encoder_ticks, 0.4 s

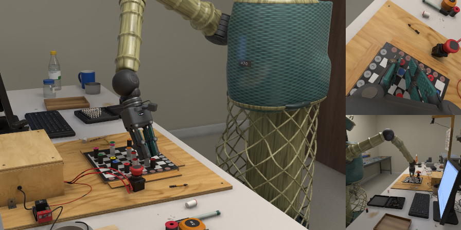R joints 118 6 28 85 4 -29 102, 845 71 58, 7 49 -87, 99 -13 0, 22. Torso joints 630. Camera 1755 967 562, -72 -63 -29, -66 75 1
3393,2111,2363,3014,2094,1723,3204,22,630

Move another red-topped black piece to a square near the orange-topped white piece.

3407,2110,2363,3018,2099,1715,3208,25,630
